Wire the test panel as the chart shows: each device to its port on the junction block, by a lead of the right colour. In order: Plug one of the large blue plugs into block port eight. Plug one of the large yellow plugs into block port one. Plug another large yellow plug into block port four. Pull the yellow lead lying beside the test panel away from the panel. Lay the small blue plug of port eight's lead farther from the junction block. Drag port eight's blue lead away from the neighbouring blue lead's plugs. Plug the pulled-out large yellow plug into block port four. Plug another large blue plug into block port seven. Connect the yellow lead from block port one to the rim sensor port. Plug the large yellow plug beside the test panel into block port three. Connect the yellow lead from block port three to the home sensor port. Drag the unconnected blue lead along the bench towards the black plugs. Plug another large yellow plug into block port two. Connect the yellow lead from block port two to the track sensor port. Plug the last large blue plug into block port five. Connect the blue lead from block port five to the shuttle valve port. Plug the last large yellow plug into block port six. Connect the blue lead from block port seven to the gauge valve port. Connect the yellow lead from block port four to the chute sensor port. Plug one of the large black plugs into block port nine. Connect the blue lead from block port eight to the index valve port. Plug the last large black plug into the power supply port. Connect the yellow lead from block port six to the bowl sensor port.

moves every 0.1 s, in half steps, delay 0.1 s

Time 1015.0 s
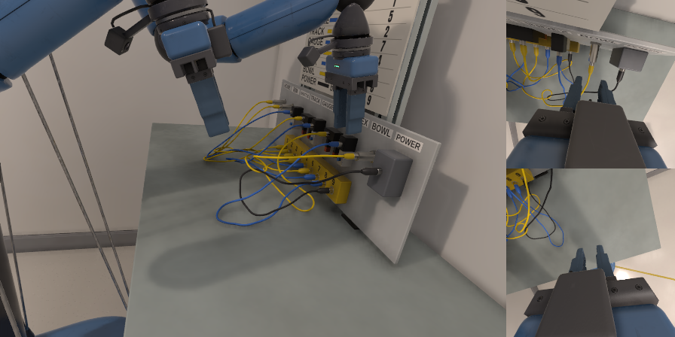C522 R491527357538593504511500401023e413516318 L548529396521598505527499404032e464501415

L439468485505500485500
L443476486505500485500
L461486491504500489500
L483494496
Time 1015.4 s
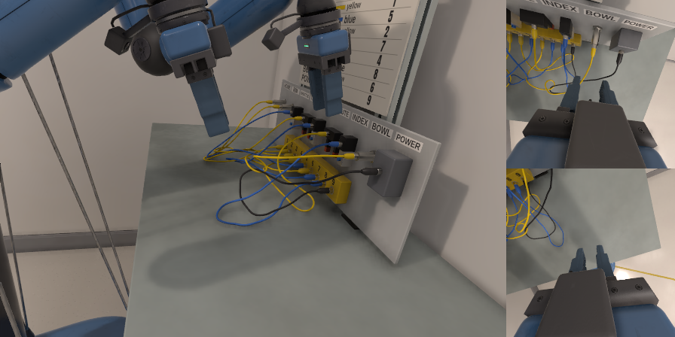C522 R491527357538593504511500401023e413516318 L535522393532594509526500404038e453506414

L495500497
hold
hold
hold
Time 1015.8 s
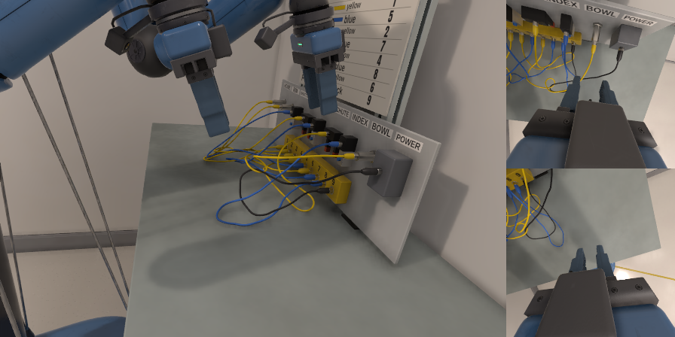C522 R492527357538593504511500401023e413516318 L534522393533594509526500404038e451507414

hold
hold
hold
hold
hold
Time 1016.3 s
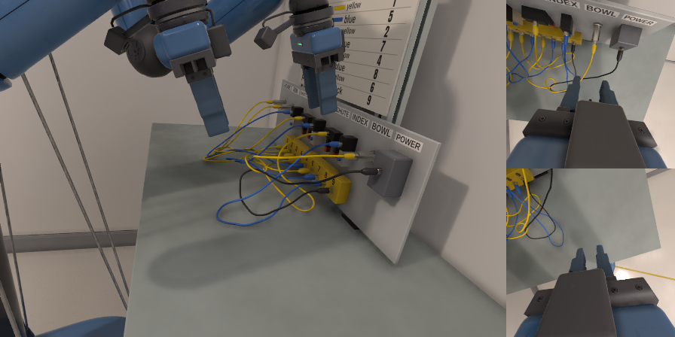C522 R491527357538593504511500401023e413516318 L534522393533594509526500404038e451507414

hold
hold
hold
hold
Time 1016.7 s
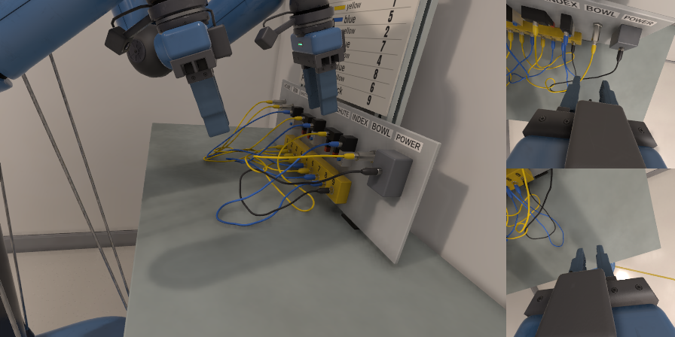C522 R491527357538593504511500401023e413516318 L534522393533594509526500404038e451507414

hold
hold
hold
hold
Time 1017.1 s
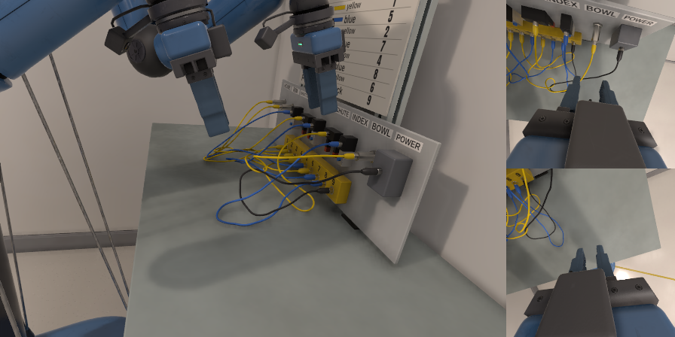C522 R491527357538593504511500401023e413516318 L534522393533594509526500404038e451507414

done
